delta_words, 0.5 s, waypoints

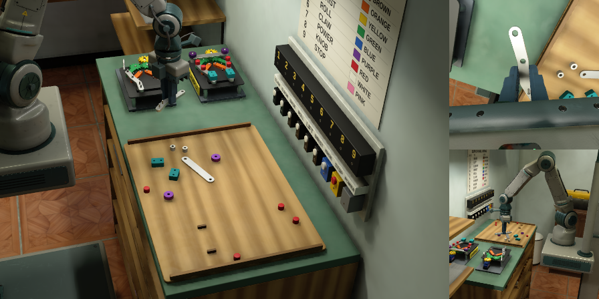R -116 927 1450, 0 100 0, 72 0 -69, 14. Base. Camera 1038, 2 60 80, 100 -3 0

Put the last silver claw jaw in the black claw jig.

R left 36 up 1 away 141 ccw 31 close 8 B500500500
